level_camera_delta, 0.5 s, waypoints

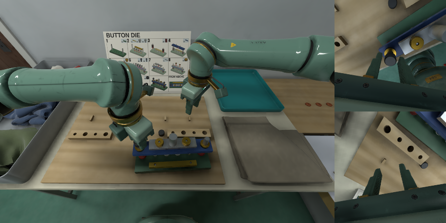R 95 369 329, 0 100 0, -65 0 -76, 40. L -87 352 182, 0 100 0, 75 0 -67, 36. Base. Head 0 50. Camera 499, 0 77 64, 100 0 0

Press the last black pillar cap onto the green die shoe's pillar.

R496500499 L490463504500500500540 E500500
